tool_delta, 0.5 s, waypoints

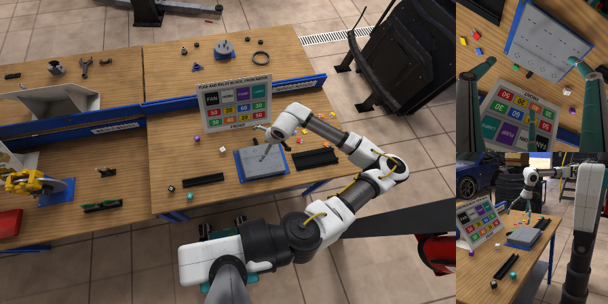R 189 958 478, -5 97 25, -98 0 -18, 173, tips 0 -93 200, 81 46 200, -81 46 200. Base. Camera 1136, -1 91 41, 100 1 0

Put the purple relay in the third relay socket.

R448616514500502486456t500523500i480488500m520488500
